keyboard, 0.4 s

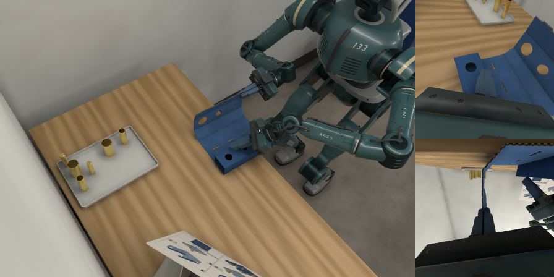R 164 987 891, -84 0 -54, 53 25 -81, 1. L 136 1041 704, -81 59 -4, -5 0 100, 0. Base. Camera 1099, 3 82 58, 100 -4 0

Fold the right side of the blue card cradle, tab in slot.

R> d16 f2 s24 i20 j13 x1
